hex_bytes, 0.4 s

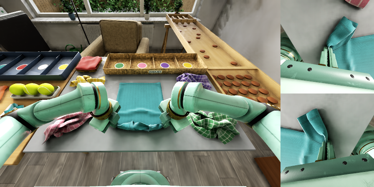R 111 412 152, -8 100 0, 42 3 -91, 3. L -116 413 152, 8 100 0, 41 -3 91, 3. Base. Head 0 52. Camera 1205, 0 78 62, 100 0 0

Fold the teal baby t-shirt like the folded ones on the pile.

7F187E8127DE84C805FDB7E978C81482184C7FDFA9800800800800800
